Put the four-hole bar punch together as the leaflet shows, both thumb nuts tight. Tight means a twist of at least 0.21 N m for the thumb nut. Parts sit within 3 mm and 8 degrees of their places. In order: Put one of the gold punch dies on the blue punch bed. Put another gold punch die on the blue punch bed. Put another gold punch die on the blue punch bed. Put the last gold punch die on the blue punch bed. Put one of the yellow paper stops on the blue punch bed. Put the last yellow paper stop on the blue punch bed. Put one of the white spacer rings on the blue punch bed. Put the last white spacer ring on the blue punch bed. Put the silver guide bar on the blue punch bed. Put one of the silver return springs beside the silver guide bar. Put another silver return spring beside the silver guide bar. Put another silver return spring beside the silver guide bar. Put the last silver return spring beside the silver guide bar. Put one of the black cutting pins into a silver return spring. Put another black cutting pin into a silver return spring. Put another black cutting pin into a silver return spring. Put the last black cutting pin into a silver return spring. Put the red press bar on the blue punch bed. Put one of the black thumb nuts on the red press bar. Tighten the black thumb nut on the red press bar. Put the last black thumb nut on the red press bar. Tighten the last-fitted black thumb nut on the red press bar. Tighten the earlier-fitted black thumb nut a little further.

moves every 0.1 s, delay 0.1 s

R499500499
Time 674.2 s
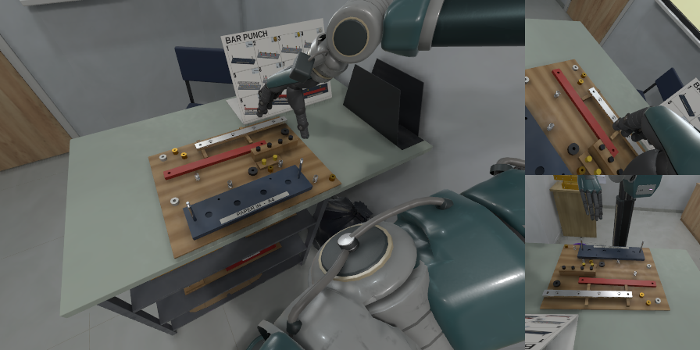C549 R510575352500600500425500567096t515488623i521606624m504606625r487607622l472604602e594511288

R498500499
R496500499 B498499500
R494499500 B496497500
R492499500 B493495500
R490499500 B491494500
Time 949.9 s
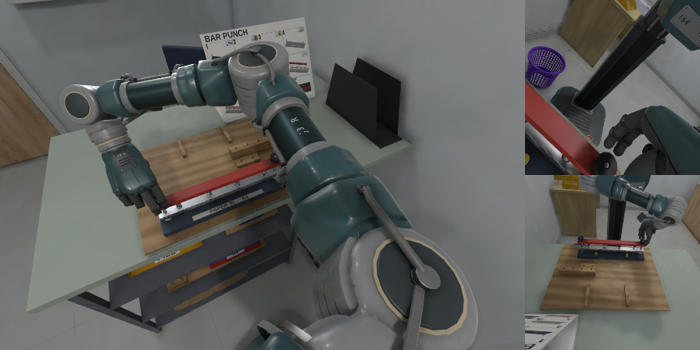C549 R439609326500600499565499424039t515520624i524574625m506574625r490541566l478539560e499548343

R501500500501498500500
hold
R500500499
Rt500503500i500498500m500497500
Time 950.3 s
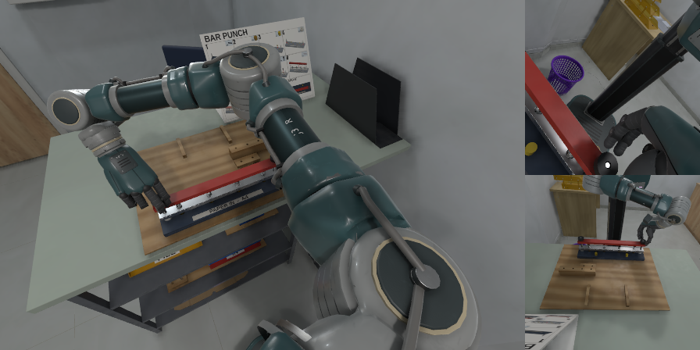C549 R439609327500600499573500431039t515520624i524574625m506574625r490541566l478539560e497548342

R501500499t500505500i500496500m500495500
Rm500495500
R501500499t500504500i500496500m500495500
Rt500504500i500496500m500495500
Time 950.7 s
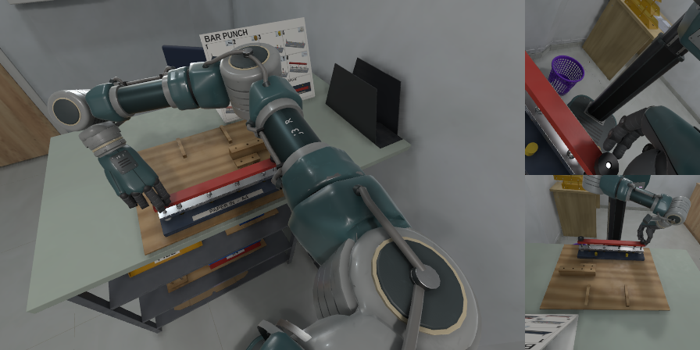C549 R439610327500600499573500431030t515524624i524571625m506569625r490541566l478539560e497548342

Rt500504500i500496500m500495500
Rt500504500i500496500m500499500
Rt500502500i500496500m500501499
R500500499501505500500t500503499i500499500m500497499e500496500
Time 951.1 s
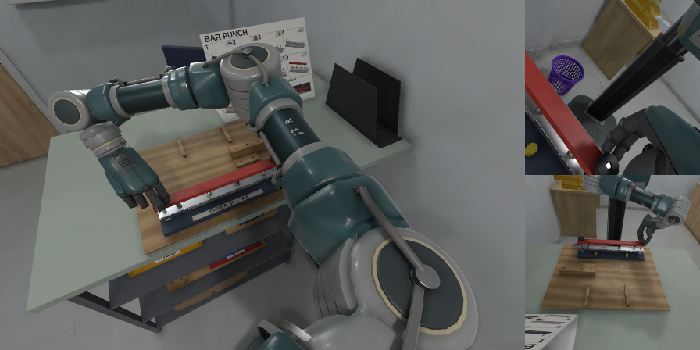C549 R439610327500600499573500431024t515527625i524567625m506567626r490541566l478539560e497548342

R500500499501525500500t501509497i499497499m500493498r500500497l501500498
R501499499501546500500t501512497i499496499m500492498
R502499499500556500500t502512497i499495498r500500497l501500497e543502511
R502499499500558501500t503513497i499494499m499493498r500500497
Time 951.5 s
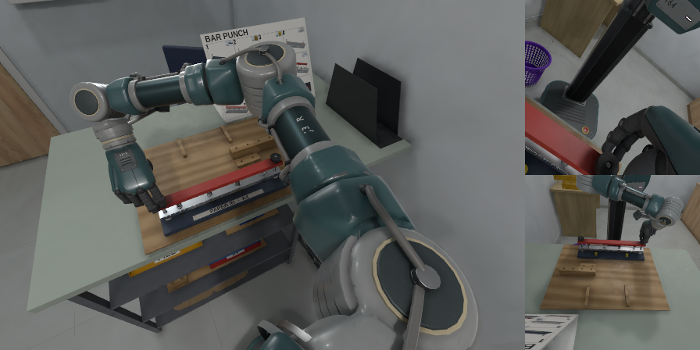C549 R439610327501600501537500407022t514529624i524566625m507565625r490540564l479540558e503548344

R501499499500558501500t504515496i499494498m499492497l501500498e552498507
R501499499500558501500i499493498r500500497l500500498
R501499498500558500500r500500497l500500498e549495501
R501499498500556501500l500500498
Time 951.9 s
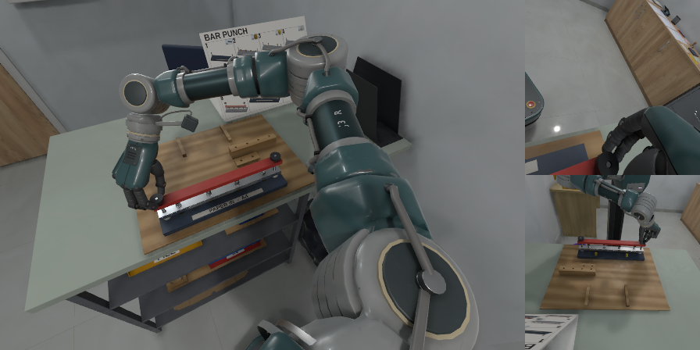C549 R439609327501600501456501410021t514530624i524566625m506565625r490540561l479540555e523546347

R501499498500549501500r500501497l500501498e535482495
R501499498500543501500
R500499498500539500500
R500499498500536501500r500501498l500501498
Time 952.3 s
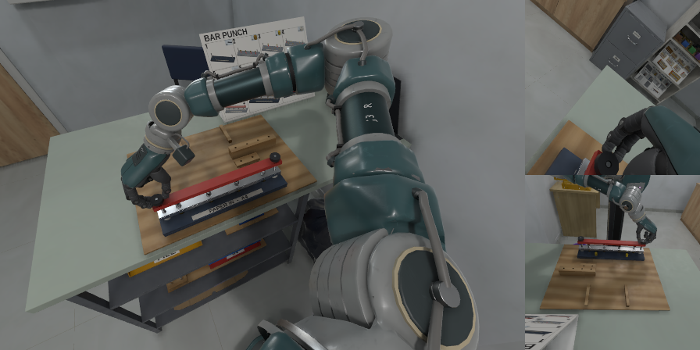C549 R439609327501600500409501458021t515530624i524566625m506565625r490541558l478541553e538541346

R500500497500533501500e507492498
R500500497500532500500
R500500497500533500500t502514496m500493498r500501499
R500500497501536500500t502515496
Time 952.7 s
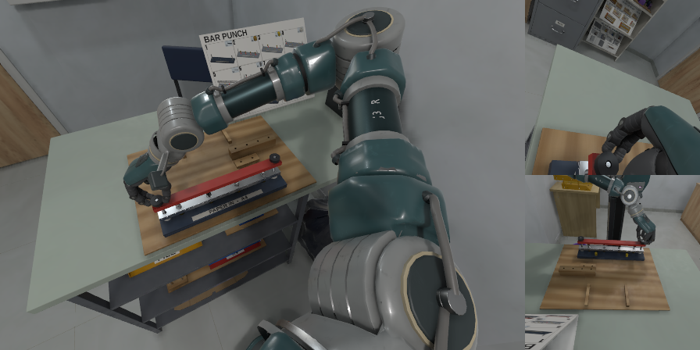C549 R439610327501600499400501505021t515530624i524566625m506564625r490542556l478541551e540537345

R500500497501538500500
R499500498501543500500
R499500498500550499500e459495502
R499499498500556499500
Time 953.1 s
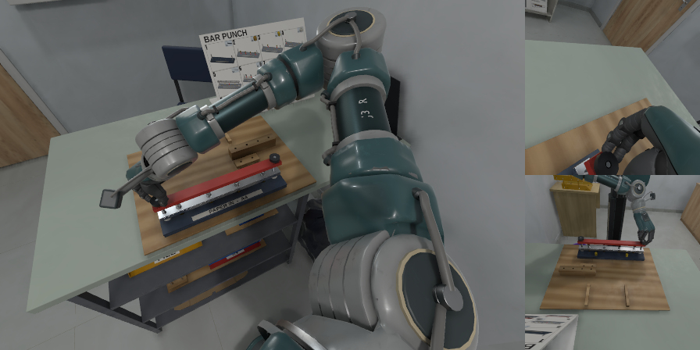C549 R439610327500600499420500559021t514529624i524566625m506564625r490542556l478541551e534538345

R499499498501558499500e439494495
R499500498501558499500
R499500499501558499500e445501490
R499499499501545499500t502508498i499497499m500497499
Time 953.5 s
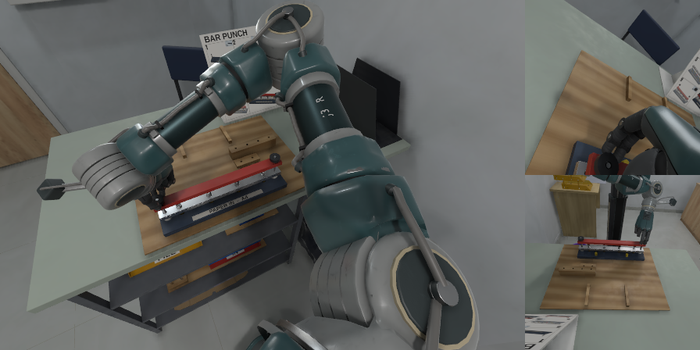C549 R439610327499600499489501599021t513529624i524566625m506564625r490542556l478541551e511536344

R499499499501523499500t501500500i500501500m500501500
R500500499500504499500t501499500
R500499499500492499500t501499500i500502500m500501500
R500500499500478499500t501499500i500503500m500502500
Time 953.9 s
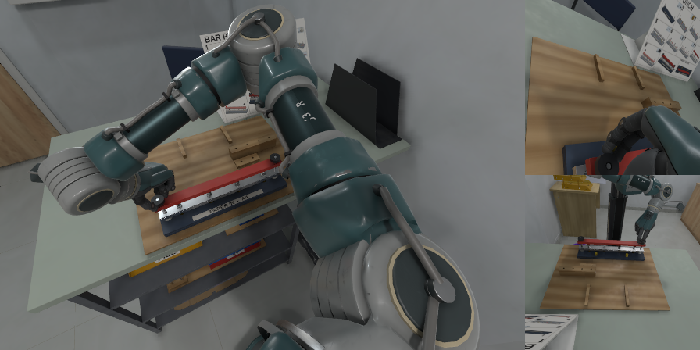C549 R439610327500600500517500599024t513527624i524566625m506565625r490542556l478541551e502536342

R500500498500461500500t501498500i500503500m500503500e533497507
R501500498500449500500t502492500i500507501m500509500r500500503l500500502
R502499498500444500500r500499503l500499503e558502508
R501499499500444500500t501495500i500503500m500505500r500498507l501498506
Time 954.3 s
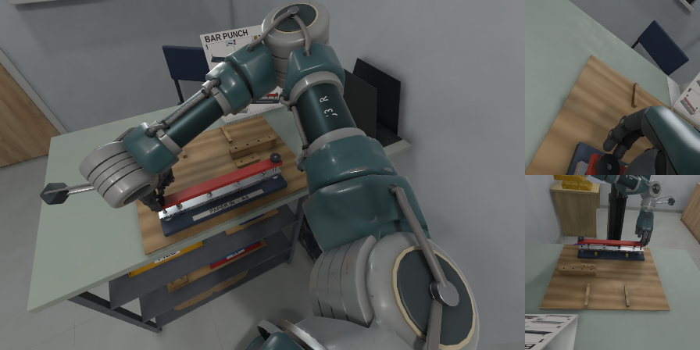C549 R439610327501600500460501592035t514522624i523572625m506571625r490542557l478541552e514535345

R500499499500445501500t500499500r500500504e555506501
R500499498500449501500r500500504l500500503
R500499498500456501500t500501500i500501500r500500502l500500502e531497496
R500500499499462500500l500500502
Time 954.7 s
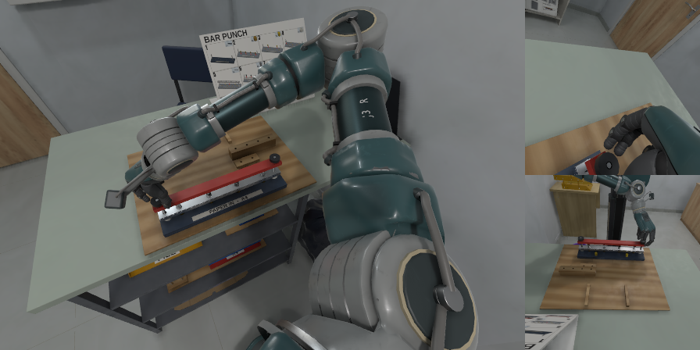C549 R439610326501600500408501539040t515519624i523573625m506574625r490541563l478540557e534537345

R500499500499464500500r500500502l501499502
R500499500499466501500
R500499500500468501500r500500502e504513502
R499499499500468500500r500499501
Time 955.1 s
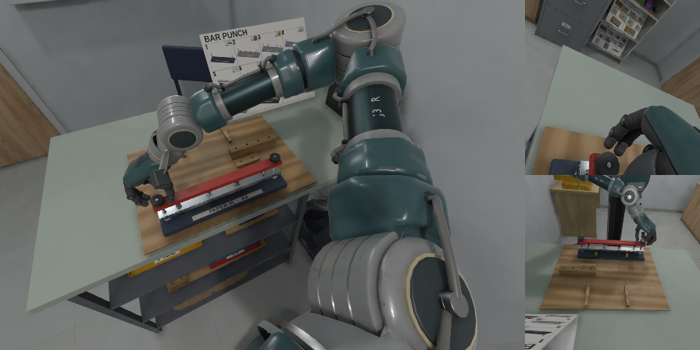C549 R439610327501600500401501489040t515520624i523574625m506574625r490541565l479539559e540536344

R500500499500465500500
R500499498500462501500
R500499498499459500500
R500499498500453500500
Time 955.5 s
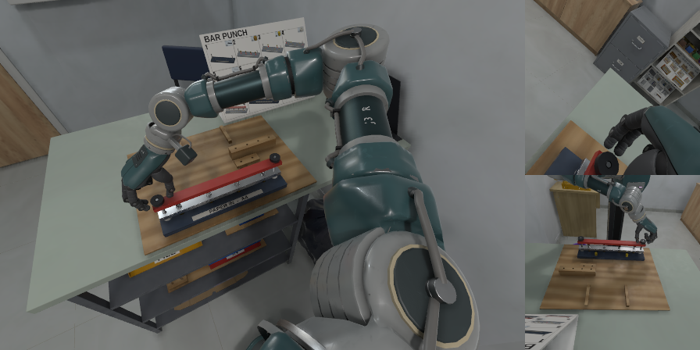C549 R439610327500600500418500442040t515520624i523574625m506574625r490540566l479539559e537543346

R499500498500447500500e459510503
R499500499500445500500
R499499499500444500500e449503497
R500500499500444500500
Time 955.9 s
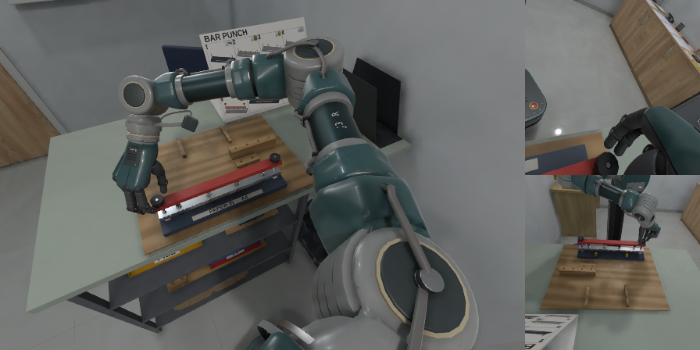C549 R439610327500600500480500402040t515520624i523574625m506574625r490540566l479539559e522547347

R500500498501443499500e448502491
R500500498501443499500e453500489
R500499499501447499500
R500500499501467499500
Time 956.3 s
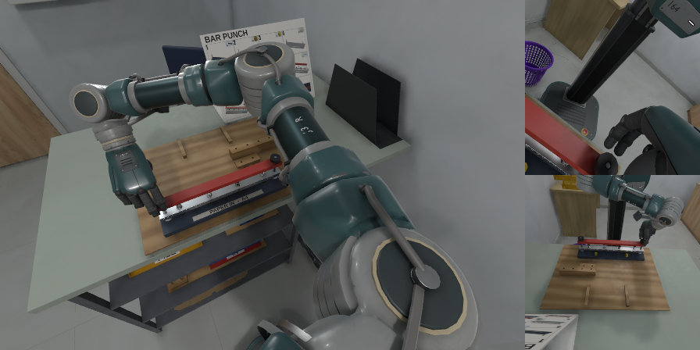C549 R439610327500600499557499418040t515520624i523574625m506574625r490540566l479539559e503549344

R500500500501487499500e491498496
hold
hold
hold
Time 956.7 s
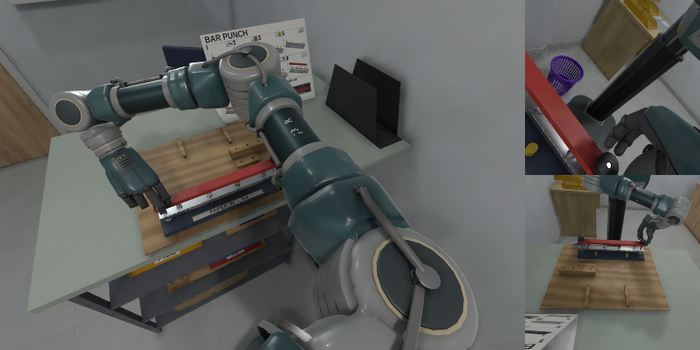C549 R439610327500600499573499431040t515520624i523574625m506574625r490540566l479539559e497548342

R500500498501500500500
Rt500505500i500496500m500495500
R501499499
R501498499t500505500i500496500m500495500
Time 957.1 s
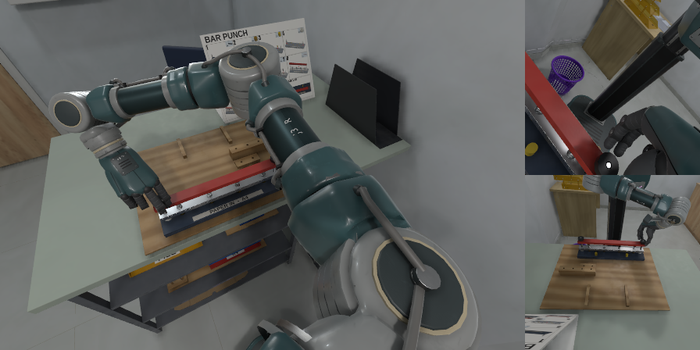C549 R439610327500600500573500431035t515522624i523572625m506572625r490540566l479539559e497548342

Rt500504500i500496500m500495500
Rt500504500i500496500m500495500
R500500498t500504500i500496500m500495500
Rt500505500i500496500m500499500
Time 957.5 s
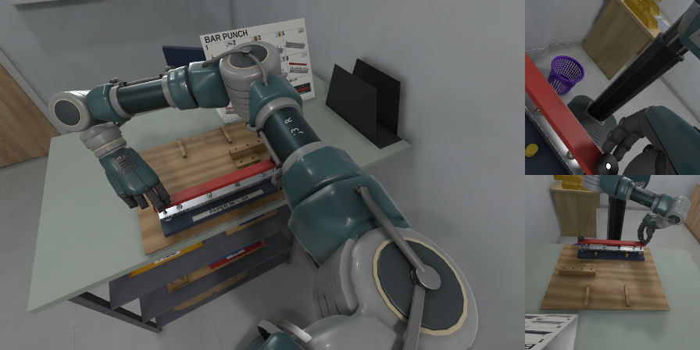C549 R439610327500600500573500431025t515527625i523567625m506567626r490540566l479539559e497548342

Rt500501499i500501500m500499499
R500500499500512500500t501507498i500498499m500496498r500500499l500500499
R500500499501534500500t501513496i499495498m500493497r500500497l500500498e522502507
R501500499501551500500t501515496i499493498l501500497
R502499499500557500500t502515496i499493499m500493498r500500497e544502511
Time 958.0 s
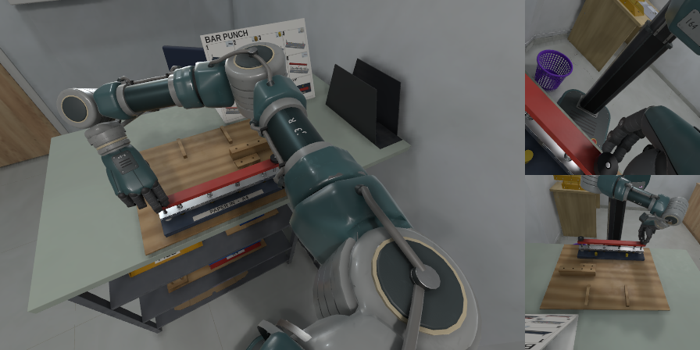C549 R439610327500600500556500417022t515529624i524566625m506565625r491540565l479539558e501548344

R502499499500558501500t503516496m500492498r500500497l501501497
R501499498500558501500e552497506
R501500498500558501500i499493498m500492497r499500497l500500498
R501500498500558501500r499500497l500500498e549492499
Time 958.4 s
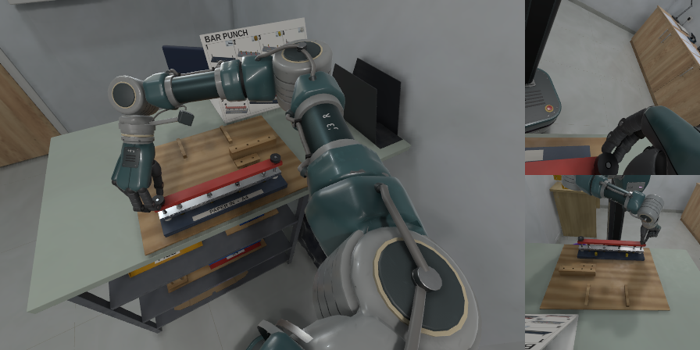C549 R439610327501600501478501403021t513529624i524566625m506565625r491540561l480540555e520548347

R501500498500554501500e541486496
R501500498500546501500
R501500498500541500500t504515495r500501498l500501498e520482495
R501500498500538500500
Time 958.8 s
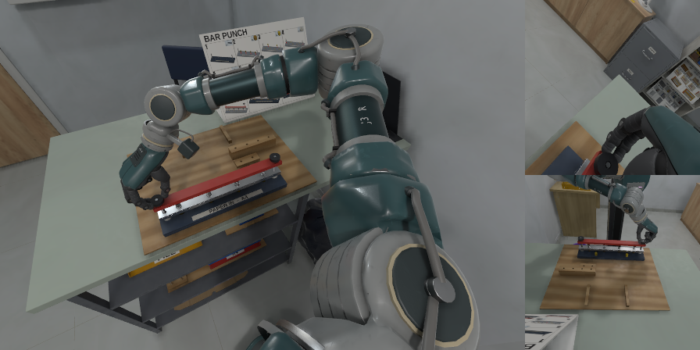C549 R439610327500600500417501445020t514529624i524566625m506564625r490540558l479540553e536542346

R501500497500535500500
R501500497500532500500e506495498
R500500497501532500500t503515496r500502499l500501499
R500500497501534500500
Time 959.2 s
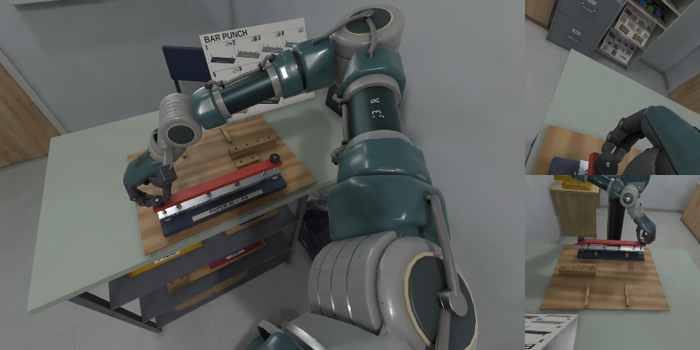C549 R439610327501600499400501492021t515529624i524566625m506564625r490541557l479541551e540537344

R500500497501537500500
R500500497501539500500
R499500497501545500500e469496503
R499500497500553500500
